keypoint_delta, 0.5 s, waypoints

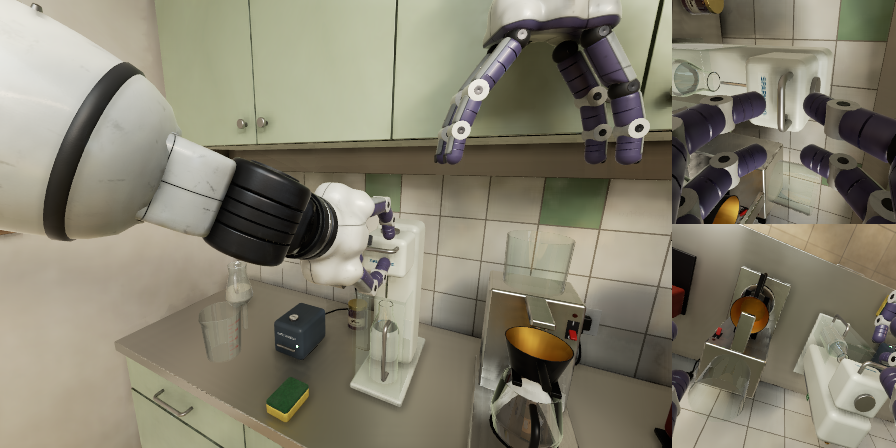R 291 -16 449, 0 100 0, -99 0 11, 202, tips 29 -117 235, 29 116 235, -29 116 235, -29 -116 235. L 72 170 557, 44 35 82, 17 -94 31, 35, tips 29 30 234, 29 -30 234, -29 -30 234, -29 30 234. Camera 593, 0 22 98, 100 0 0

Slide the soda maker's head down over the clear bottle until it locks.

R500500501 L512525547501496501499505499t500501500i500500500m500499500r500501500
